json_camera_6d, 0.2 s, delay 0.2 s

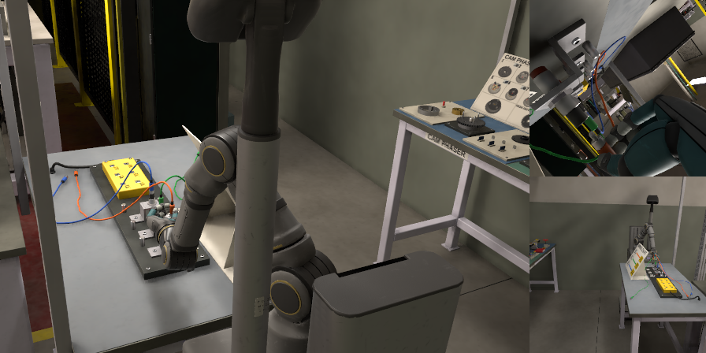R -234 84 1381, 27 -43 86, -96 -11 24, 7, tips 13 28 104, 17 48 105, 3 47 106. Base. Camera 1702, 5 -90 -43
{"arm": {"position": [-0.234, 0.084, 1.381], "rotation": [0.007, 0.893, 0.449, -0.964, -0.113, 0.241], "gripper": 0.007, "thumb": [0.013, 0.028, 0.104], "index": [0.017, 0.048, 0.105], "middle": [0.003, 0.047, 0.106]}, "base": [0.000, 0.000, 0.000]}

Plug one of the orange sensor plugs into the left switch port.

{"arm": {"position": [-0.236, 0.094, 1.386], "rotation": [0.013, 0.871, 0.492, -0.963, -0.121, 0.239], "gripper": 0.000, "thumb": [0.012, 0.036, 0.102], "index": [0.017, 0.043, 0.103], "middle": [0.003, 0.044, 0.104]}, "base": [0.000, 0.000, 0.000]}
